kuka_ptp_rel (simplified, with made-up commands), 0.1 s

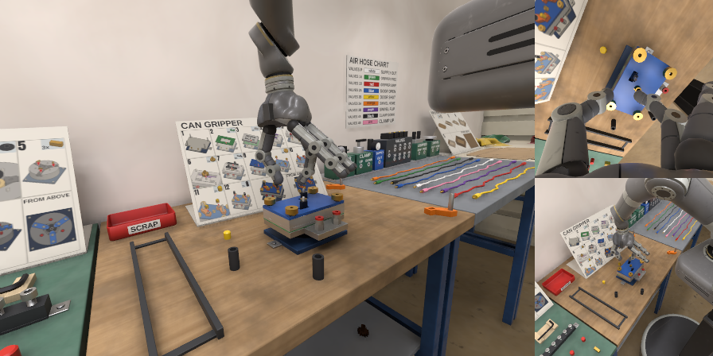R joints -78 50 -57 120 41 57 104, 442 217 129, -5 -6 -100, -69 -72 7, 34, tips 0 -30 176, 30 124 157, 0 28 178, -30 124 157. Torso joints 901. Base. Camera -57 367 241, 96 -19 -22, -21 -98 -6

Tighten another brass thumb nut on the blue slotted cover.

PTP_REL {A1 -0.57, A2 -0.06, A3 1.66, A4 -0.87, A5 -1.39, A6 -1.22, A7 -3.35}
GRIP(34.4)
